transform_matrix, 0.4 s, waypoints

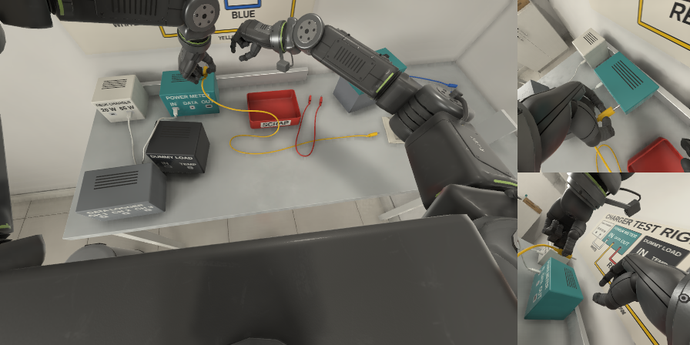R 651 -11 200, 30 51 -80, 41 69 60, 7, tips 12 26 105, 13 53 105, 6 37 62, -8 34 56, -18 33 50. L 598 79 181, 20 -39 -90, -9 -92 38, 3, tips 15 -27 90, 16 -47 92, 5 -37 54, -9 -36 47, -19 -35 43. Base. Head -7 64. Camera 118 -2 558, 43 -6 -90, -12 -99 0
right matrix: -0.860 0.409 0.304 0.651 0.510 0.690 0.514 -0.011 0.000 0.597 -0.802 0.200; gripper: 0.007; thumb: 0.012 0.026 0.105; index: 0.013 0.053 0.105; middle: 0.006 0.037 0.062; ring: -0.008 0.034 0.056; little: -0.018 0.033 0.050
left matrix: 0.976 -0.090 0.198 0.598 -0.006 -0.922 -0.387 0.079 0.218 0.377 -0.900 0.181; gripper: 0.003; thumb: 0.015 -0.027 0.090; index: 0.016 -0.047 0.092; middle: 0.005 -0.037 0.054; ring: -0.009 -0.036 0.047; little: -0.019 -0.035 0.043
base: 0.000 0.000 0.000
head: -0.119 1.121

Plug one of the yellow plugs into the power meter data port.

right matrix: -0.860 0.409 0.306 0.650 0.510 0.687 0.517 -0.014 0.002 0.601 -0.799 0.201; little: -0.018 0.033 0.051
left matrix: 0.976 -0.090 0.199 0.597 -0.007 -0.923 -0.385 0.076 0.218 0.374 -0.901 0.182; gripper: 0.000; thumb: 0.016 -0.031 0.089; index: 0.016 -0.043 0.089; ring: -0.009 -0.036 0.046; little: -0.018 -0.035 0.043
base: 0.001 0.025 0.064
